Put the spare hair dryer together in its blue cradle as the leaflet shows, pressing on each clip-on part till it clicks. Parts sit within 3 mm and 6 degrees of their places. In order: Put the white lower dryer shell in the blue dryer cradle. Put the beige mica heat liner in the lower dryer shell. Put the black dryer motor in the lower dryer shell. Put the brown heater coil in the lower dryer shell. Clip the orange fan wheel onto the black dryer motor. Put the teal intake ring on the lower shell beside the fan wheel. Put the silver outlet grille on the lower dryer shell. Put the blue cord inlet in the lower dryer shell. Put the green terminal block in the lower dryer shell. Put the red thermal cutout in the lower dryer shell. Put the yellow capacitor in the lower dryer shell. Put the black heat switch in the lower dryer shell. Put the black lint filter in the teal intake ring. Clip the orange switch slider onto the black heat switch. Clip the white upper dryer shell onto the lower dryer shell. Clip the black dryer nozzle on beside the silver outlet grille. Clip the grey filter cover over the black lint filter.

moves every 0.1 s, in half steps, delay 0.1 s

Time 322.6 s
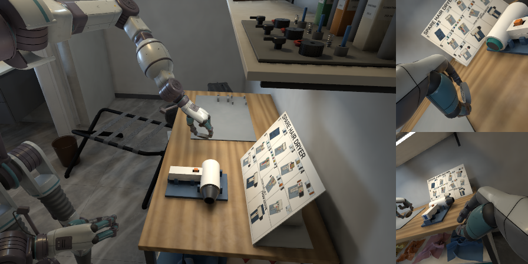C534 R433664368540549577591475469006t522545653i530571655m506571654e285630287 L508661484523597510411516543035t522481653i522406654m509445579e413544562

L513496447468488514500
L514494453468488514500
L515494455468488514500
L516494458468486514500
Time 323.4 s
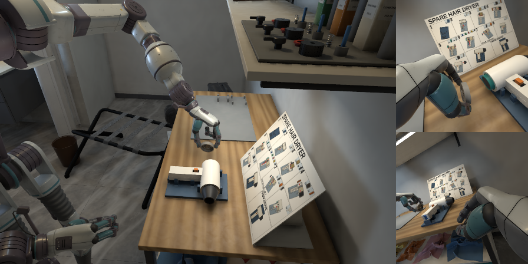C534 R433664368540549577591475469006t522545653i530571655m506571654e285630287 L513659461504594467402510518035t522481653i522406654m509445579e422548557

L519502460470488515500e530510481
L513518463476490513500
L508528467481492508500
L505534473489496503500
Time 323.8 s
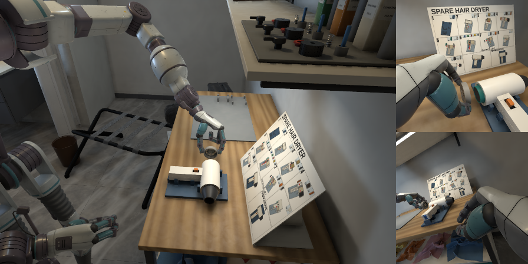C534 R433664368540549577591475469006t522545653i530571655m506571654e285630287 L516661451497585447400501507035t522481653i522406654m509445579e430551552

L501534482
L502524489500500500500
hold
hold
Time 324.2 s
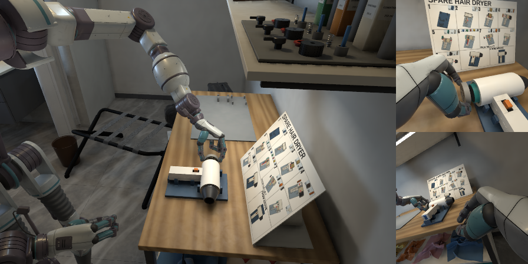C534 R433664368540549577591475469006t522545653i530571655m506571654e285630287 L516667448496583444400500507035t522481653i522406654m509445579e432555550

hold
hold
L498504492
L495506485498500499500
